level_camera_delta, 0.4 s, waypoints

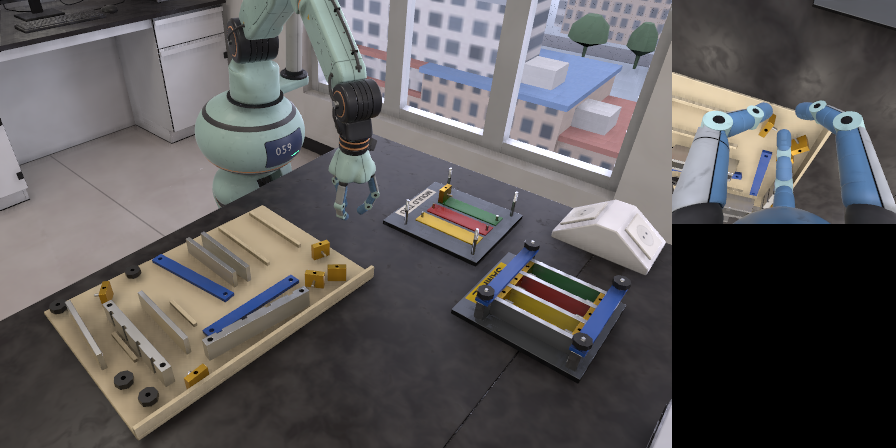R 30 623 937, -3 100 6, 54 7 -84, 30, tips 0 -23 147, 20 12 146, -20 12 147. Base. Camera 733, 0 58 82, 100 0 0

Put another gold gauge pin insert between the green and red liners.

R443532460499507500499t500500501i499500500m500500500 B499500500
